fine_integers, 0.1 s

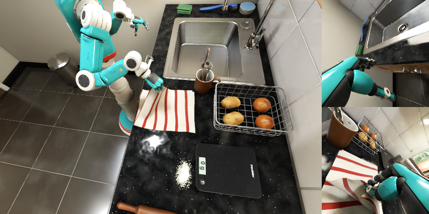R 116 -405 109, 14 -8 -99, 30 -95 12, 0, tips 10 18 82, 12 29 81, 4 29 83, -9 28 81, -18 30 72. L 253 -25 111, 0 0 -100, -100 0 0, 63, tips 10 8 81, 14 -69 82, 3 -70 83, -8 -70 80, -19 -69 68. Camera -58 -731 625, 21 43 -88, 81 -58 -9
11645,-40504,10917,29951,4722,1948,43,977,1836,8191,1238,2888,8130,422,2851,8281,-853,2814,8051,-1778,3039,7238,25294,-2468,11135,22218,-22211,-43,6340,995,760,8134,1393,-6943,8210,266,-6974,8270,-828,-7025,8021,-1857,-6865,6761

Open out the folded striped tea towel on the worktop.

12365,-42785,13044,29976,2969,2487,0,1056,2625,8007,1267,2506,7985,350,2536,8094,-852,2809,8050,-1754,3104,7229,25289,-2450,11132,22219,-22210,-23,6340,995,760,8134,1393,-6943,8210,266,-6974,8270,-828,-7025,8021,-1857,-6865,6761
